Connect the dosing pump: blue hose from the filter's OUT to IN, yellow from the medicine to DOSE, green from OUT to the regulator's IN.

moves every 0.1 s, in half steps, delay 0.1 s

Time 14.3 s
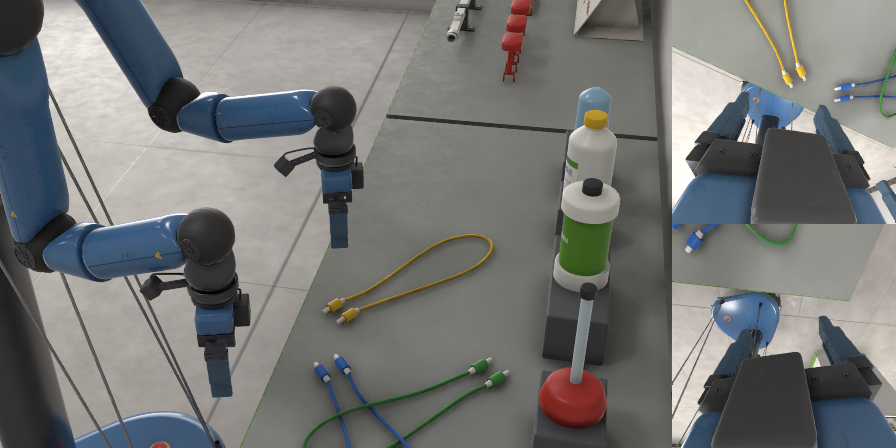C534 R453737504500600500504500400094e386703540 L495737591500600500505500400094e424692626

hold
B501501499
B505505496
B511511492
B516516489
B521520486
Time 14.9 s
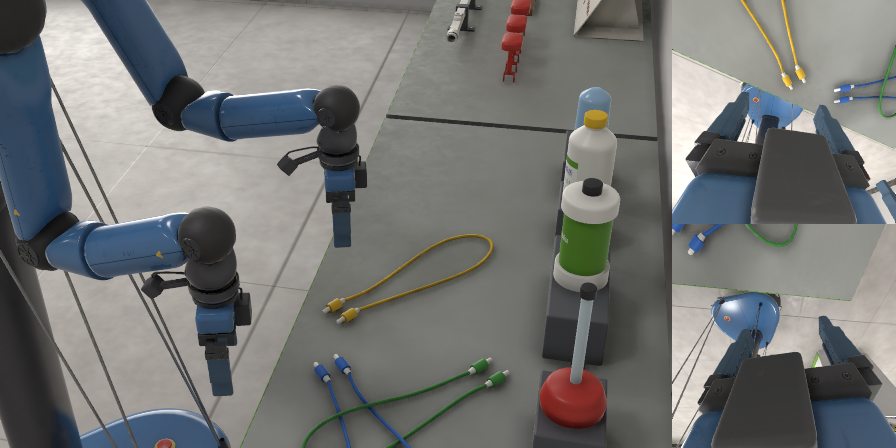C534 R455737506500600500502500400094e389703544 L498737592500600500503500400094e429692630

B525524482
B529528479
B532530477
B534532475
B536534474
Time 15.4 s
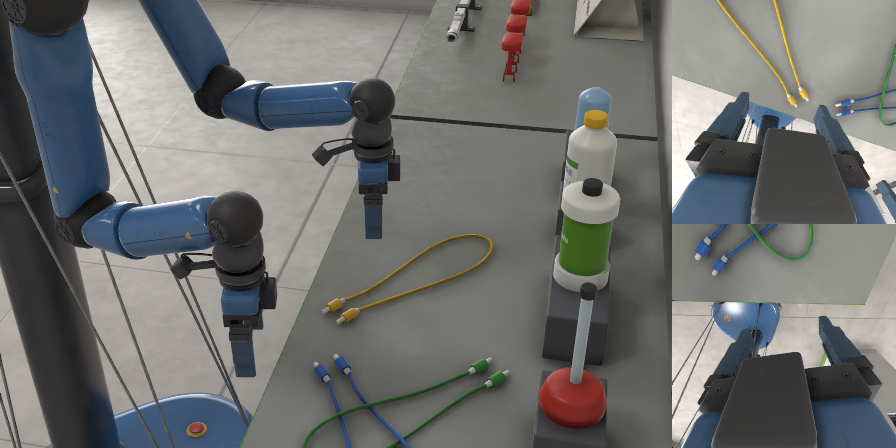C534 R463737514500600500495500400094e398703555 L512737598500600500495500400094e443692638

B538535473
B538535473
B537535474
B536534474
B533532475
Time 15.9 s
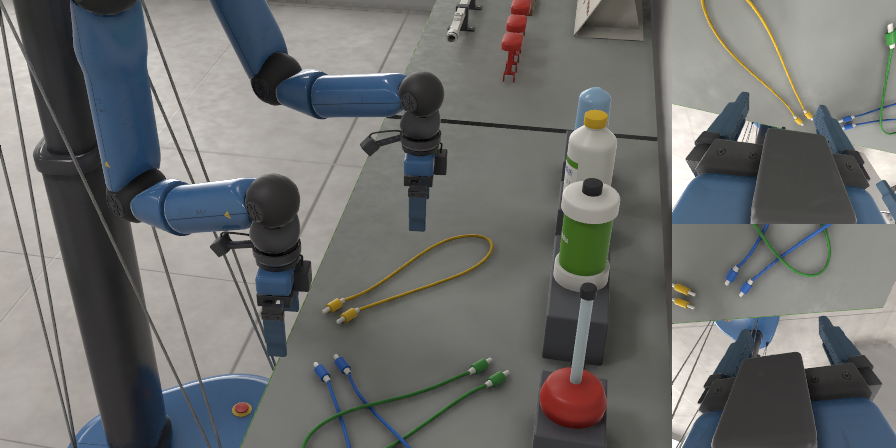C534 R475737525500600500485500401094e415703572 L533737603500600500485500401094e468692650

B530529478
B527526481
B523522483
B518518486
B514513490
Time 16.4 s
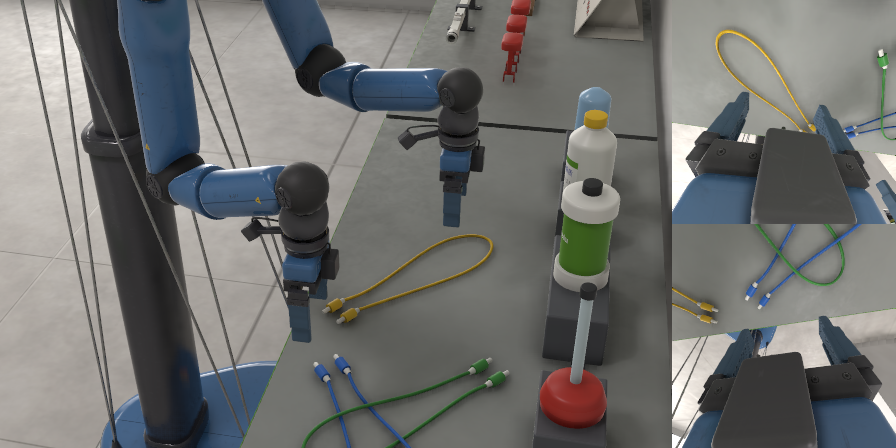C534 R484737532500600500477500403094e429703584 L548737605500600500478500403094e488692657

B509508494
hold
hold
hold
hold
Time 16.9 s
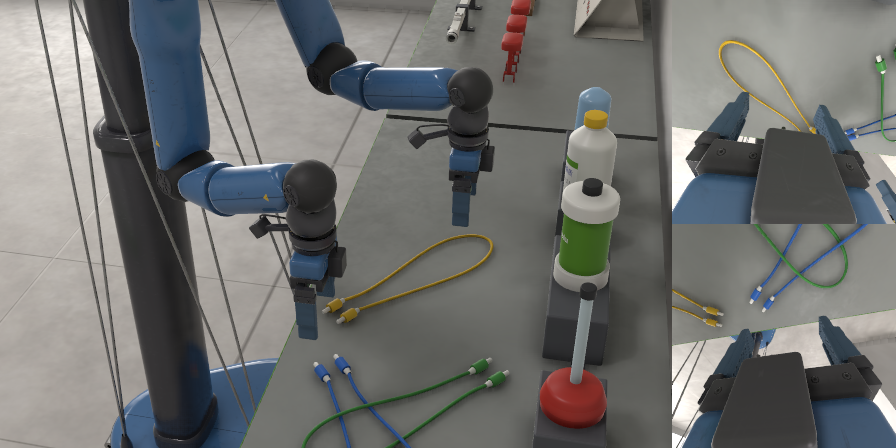C534 R486737533500600500476500403094e432703587 L551737605500600500476500403094e493692659

hold
hold
hold
hold
hold
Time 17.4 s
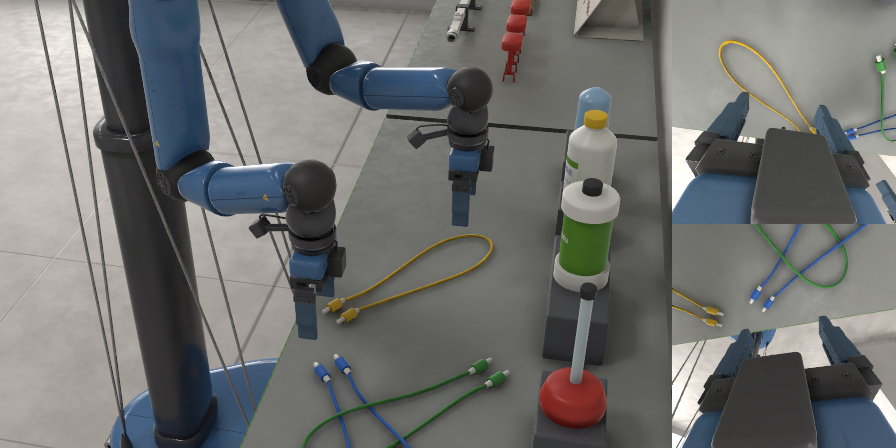C534 R486737533500600500476500403094e432703587 L551737605500600500476500403094e493692659

hold
R500510500e500510500 L500510500e500510500
R500526500e500528500 L500528500e500528500
R501540502e500540500 L501540502e500540500
R500544500e498542501 L500544500e500542500
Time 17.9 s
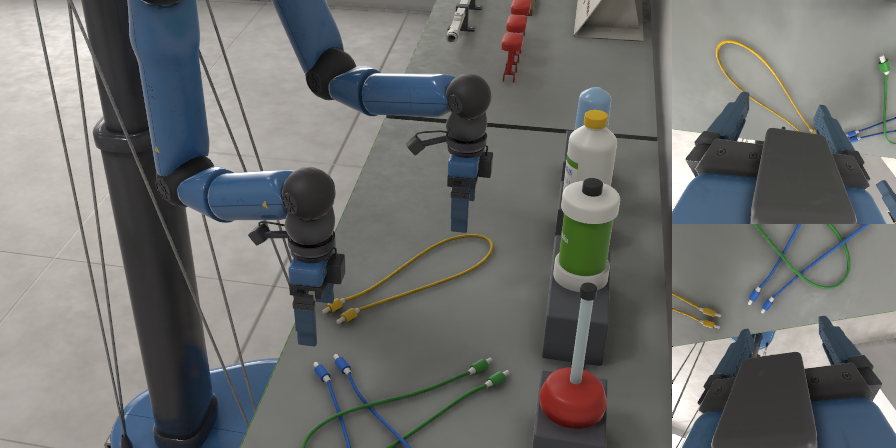C534 R486741533500600500476500403094e432706587 L551741605500600500476500403094e493694659

R500540500e500540500 L500540500e500540500
R500528500e502534499 L500528500e500534500
hold
L500500500
R500500500
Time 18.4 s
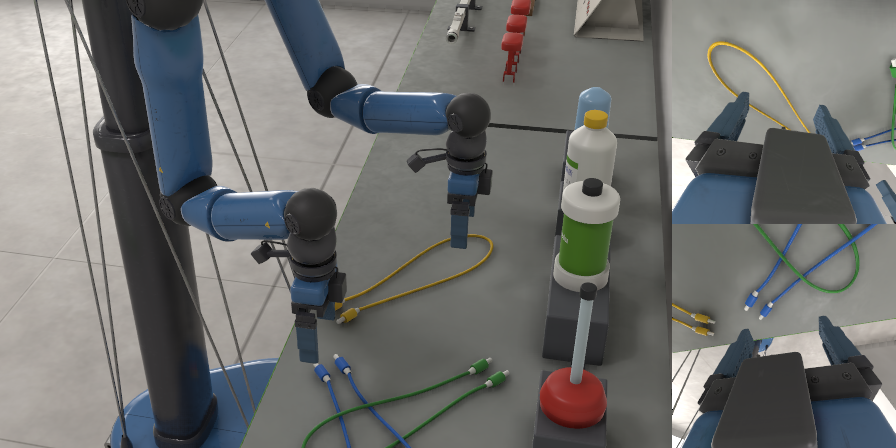C534 R486748533500600500476500403094e432715587 L551749605500600500476500403094e493704659

hold
hold
R502504499499490498460 L490502520498500496500
R504508500499480498460 L480506543497500490500
R505510502501472497460 L473512559498500486500
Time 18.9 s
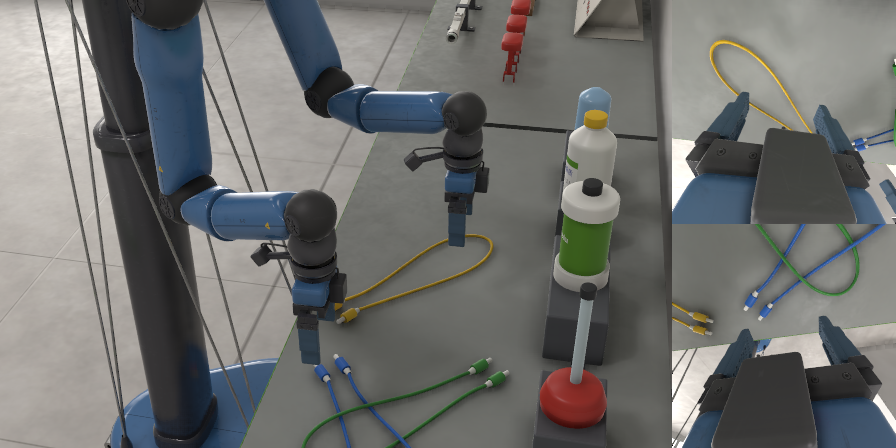C534 R486749532500600500481500402094e432715587 L549749608502600499476500403094e491704660

R505510502500466496500 L467512571497500484500
R504510500500464496500 L465512579496500482500
R506510499501464497460 L465512579496500482500
R506510499499464498461 L466512576497500484500
R507512501500464496500 L469512570497500484500
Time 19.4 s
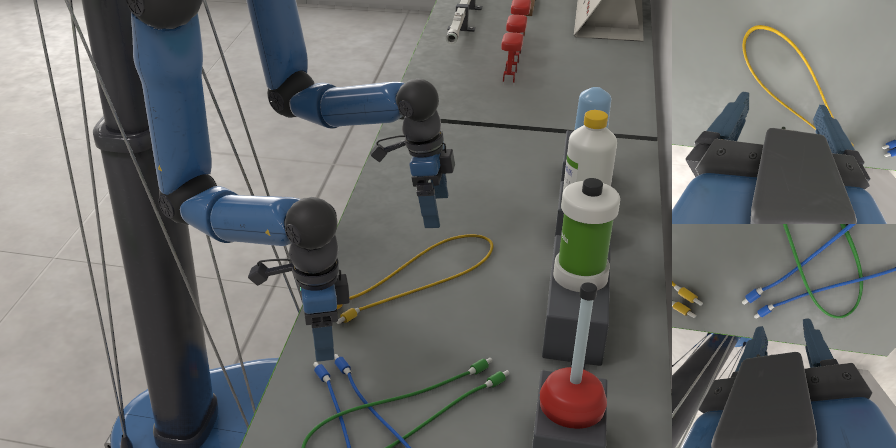C534 R488752533503600501514500401045e432715587 L540752628518598495476500403094e472713679

R505512502501464497500 L476510556497500488500
R503510501501466497500 L481506540498500492500
R504508503501466497500 L490502520
R504508503501464497500
R504508503501464497500
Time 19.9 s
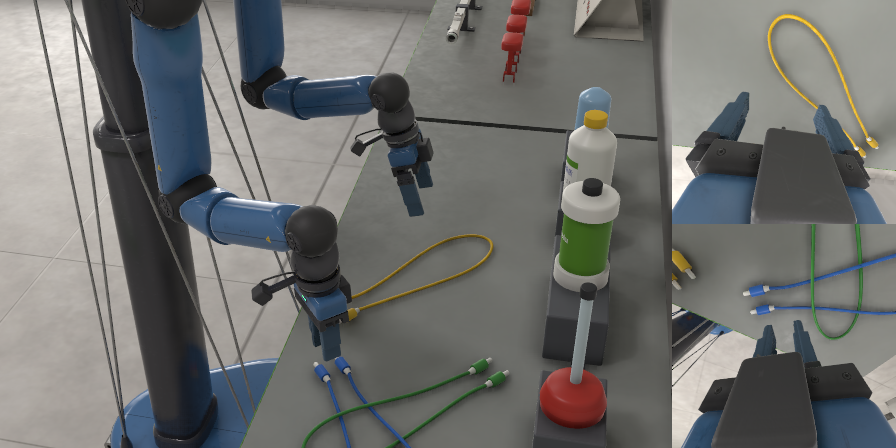C534 R489755533505600503546500411028e432715587 L535754639526596493476500403094e458715691

R501508502501464497500
R500508504503464496500 L500500500
R500508504503464496500
R500508504501464497500
R500508504502466499500
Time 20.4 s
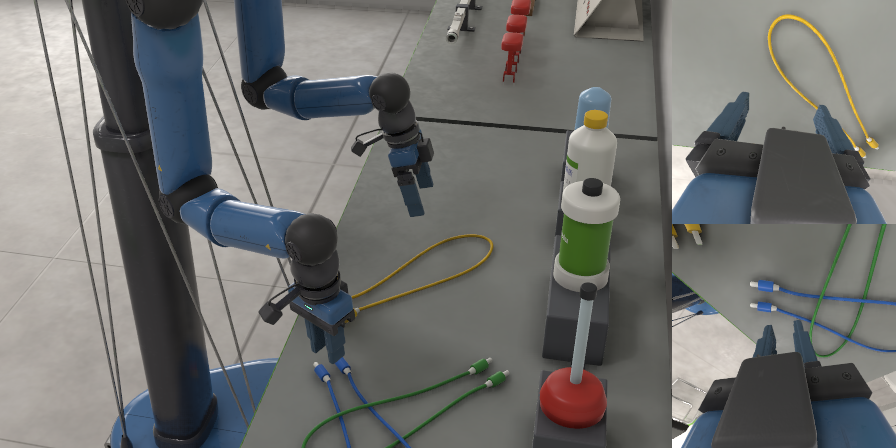C534 R490757534506600507574500433028e432715587 L535754639526596493476500403094e458715691

R500508504504466498500 L500500500
R500508504503464496500
R498508505503464496500
R496508506504464498500
R498508505502464499500
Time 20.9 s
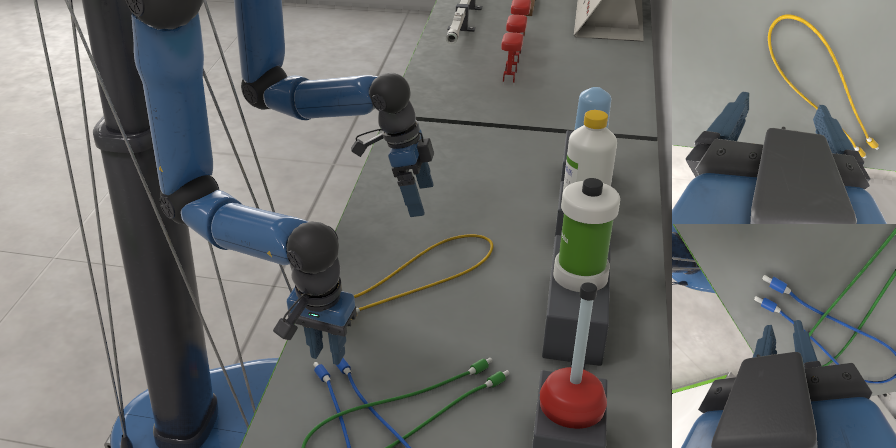C534 R489760536505599512594500465028e433715586 L535754639526596493476500403094e458715691

R498508505502466499500
R498508505504466498500
R498508505504464498500
R496508506504464498500
R496508506504464498500 L500500500499500498500
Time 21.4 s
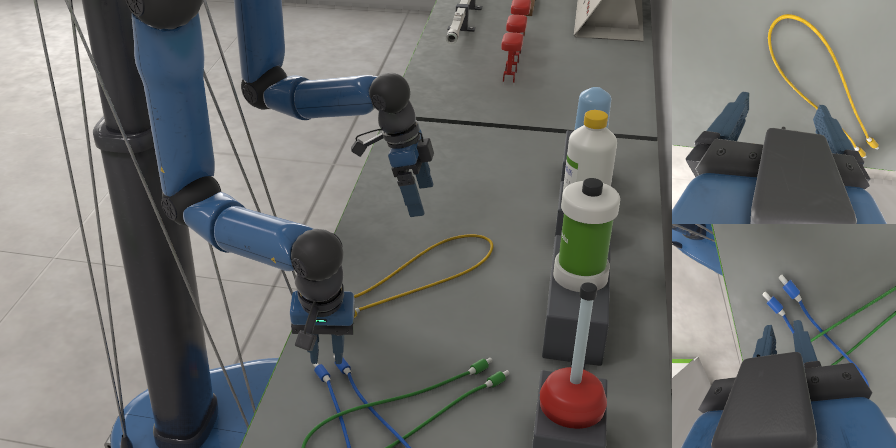C534 R489762537502599516600499496028e434715586 L535754639526596493476500403094e458715691

R498508505504464498500
R498506505504466500500
R496506506504466500500
R496508506504464500500
R498508505502468499500
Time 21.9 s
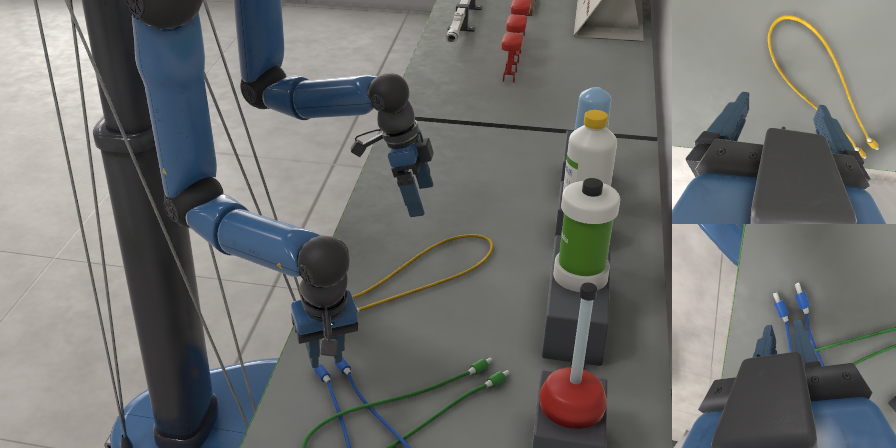C534 R488765539496598520596498530028e435715584 L535754639527596493476500403094e458715691

R499506503502474499500
R497504504503484501500
hold
R500500500500498500500
hold
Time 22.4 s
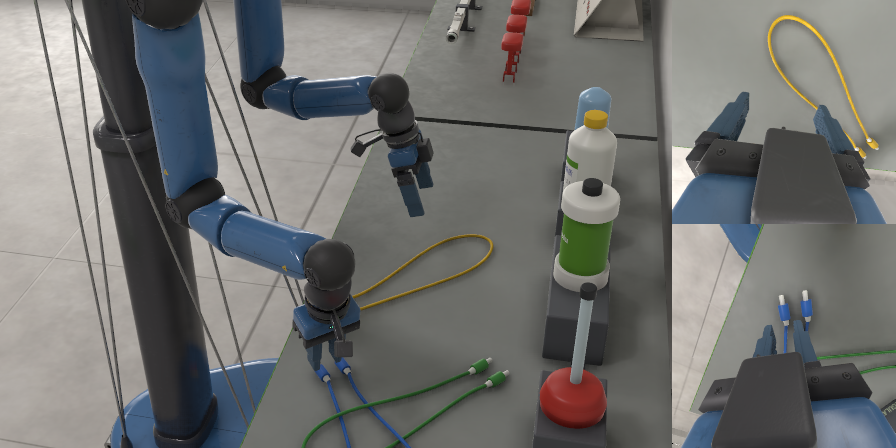C534 R488766540493598520589497545028e435715584 L535754639527596493476500403094e458715691

hold
R496520511504500505500
R495542518507498510500
R497548517505498506500
R496544511504500503500
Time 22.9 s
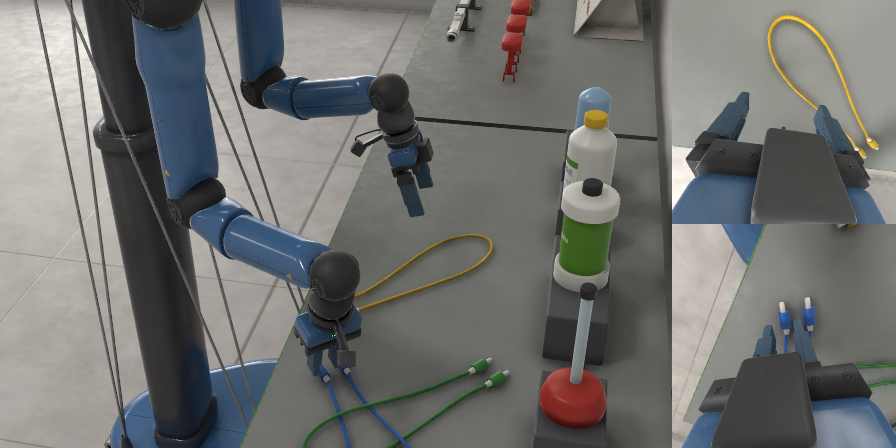C534 R487772542488597523589500546028e436715583 L535754639527596493476500403094e458715691

R496532506
R499518503
R500508500
R500502500
hold
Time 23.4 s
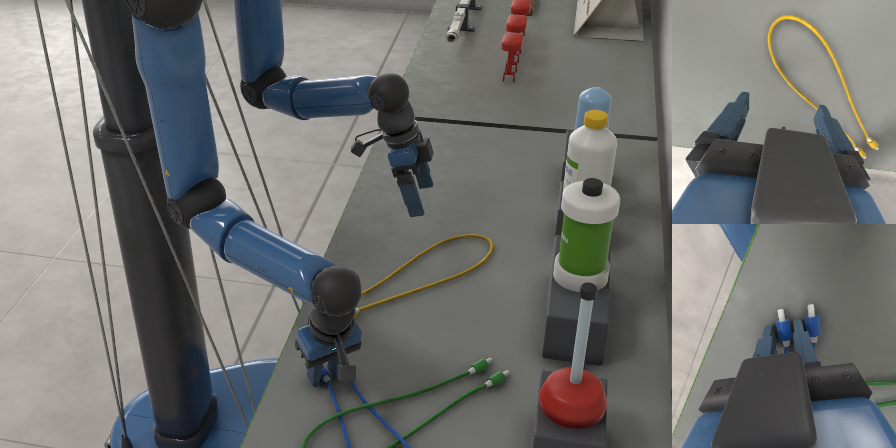C534 R487778543488596525589500546028e436715583 L535754639527596493476500403094e458715691

R500500500500500500472
hold
hold
hold
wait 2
R500496500
